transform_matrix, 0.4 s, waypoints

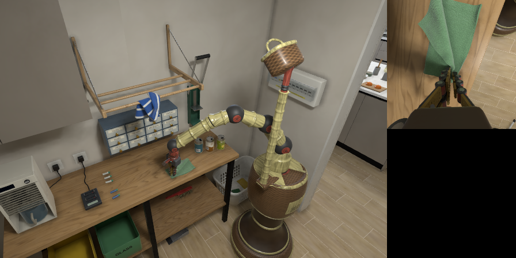R 376 648 935, 15 -1 -99, -94 -30 -14, 4. Camera -699 1149 2130, 70 -43 -57, -53 -85 0
matrix: 0.300 -0.943 0.145 0.376 -0.952 -0.305 -0.009 0.648 0.053 -0.136 -0.989 0.935; gripper: 0.004

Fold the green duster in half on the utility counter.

matrix: 0.305 -0.941 0.144 0.373 -0.951 -0.309 -0.006 0.648 0.050 -0.135 -0.990 0.932; gripper: 0.000
